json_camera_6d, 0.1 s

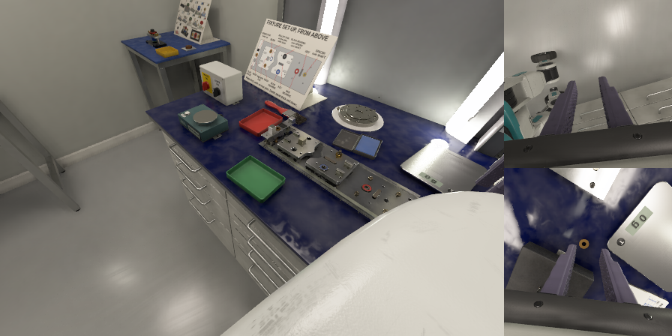R 535 47 469, 0 69 72, 45 -64 62, 38. L -355 201 230, 0 69 72, -54 -60 58, 35. Base. Head -34 46. Camera 484, 0 -70 -72
{"right": {"position": [0.535, 0.047, 0.469], "rotation": [-0.892, -0.328, 0.312, 0.453, -0.640, 0.621], "gripper": 0.038}, "left": {"position": [-0.355, 0.201, 0.230], "rotation": [-0.839, 0.392, -0.377, -0.544, -0.604, 0.582], "gripper": 0.035}, "base": [0.000, 0.000, 0.000], "head": [-0.601, 0.800]}

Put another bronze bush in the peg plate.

{"right": {"position": [0.540, 0.053, 0.469], "rotation": [-0.891, -0.326, 0.315, 0.454, -0.640, 0.620], "gripper": 0.038}, "left": {"position": [-0.356, 0.201, 0.230], "rotation": [-0.839, 0.392, -0.378, -0.544, -0.604, 0.582], "gripper": 0.035}, "base": [0.000, 0.000, 0.000], "head": [-0.601, 0.800]}
